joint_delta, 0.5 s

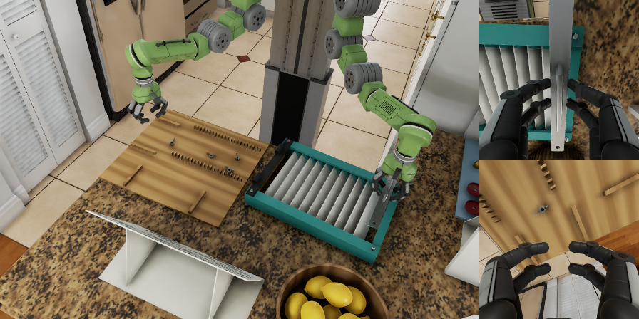R joints 20 -14 83 37 49 -133 54, 489 -346 114, 0 0 -100, 90 -43 1, 27, tips 18 -21 130, 18 22 131, -18 22 131, -18 -21 131. L joints 38 -5 75 36 130 134 -3, 439 482 109, -1 -1 -100, 8 100 -1, 22, tips 18 19 145, 18 -19 145, -18 -19 146, -18 19 146. Torso joints 847. Base. Camera 1360 385 1053, -64 -28 -72, -43 90 3

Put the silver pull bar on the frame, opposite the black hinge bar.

R500500500500500500500499t500500500i500500500m500500500r500500500 L505501461522529457522485t500483493i500526489m500529486r500472486 B500500500
